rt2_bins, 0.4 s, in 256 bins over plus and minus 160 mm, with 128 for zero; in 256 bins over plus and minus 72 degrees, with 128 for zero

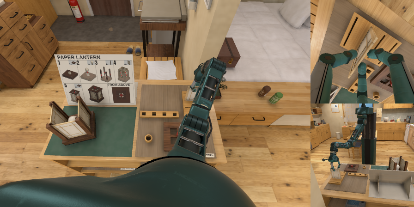R 679 19 147, 6 3 -100, -93 -37 -7, 25, tips 0 -21 152, 18 10 153, -18 10 153. Base. Camera 96 28 786, 52 22 -83, 39 -92 0

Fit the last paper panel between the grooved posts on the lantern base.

0 128 128 129 128 128 128 234 128 134 128 123 125 128 133 124 129 128 128 128
